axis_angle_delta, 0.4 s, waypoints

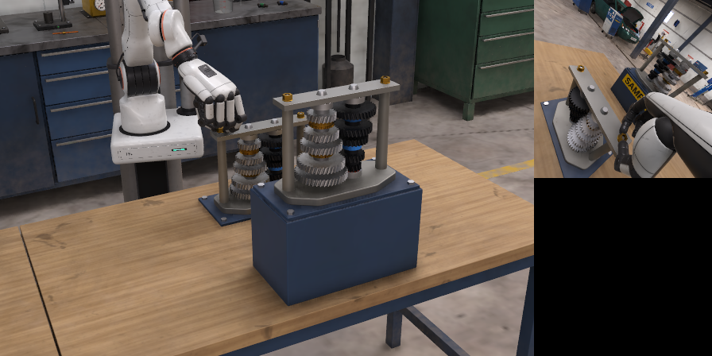R 648 208 1022, 0 1 -100, 70 72 0, 3, tips 20 48 156, 29 82 158, 9 64 101, -14 58 91, -30 57 82. Base. Camera 2315 79 1676, -90 13 -43, 16 99 -2

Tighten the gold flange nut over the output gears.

position: -0.1 0.0 0.0; rotation: -0.99 -0.09 -0.14 0.1; gripper: 0.6; thumb: 0.6 -0.3 -0.1; index: -0.4 0.4 -0.1; middle: 0.0 0.0 0.0; ring: 0.0 0.0 0.0; little: 0.0 0.0 0.0
base: 0.0 0.0 0.0
